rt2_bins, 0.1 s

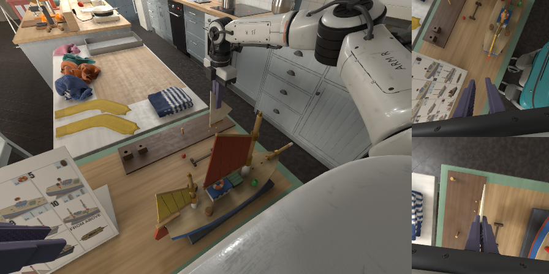R 586 -374 170, 1 0 -100, -100 -1 -1, 3. L 294 114 318, 14 -24 -96, -86 -52 0, 24. Base. Head -32 47. Camera 138 -42 577, 58 -36 -73, -53 -85 0

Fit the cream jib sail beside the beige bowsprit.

0 117 128 136 128 128 128 253 128 128 128 128 128 128 207 128 128 128 128 128
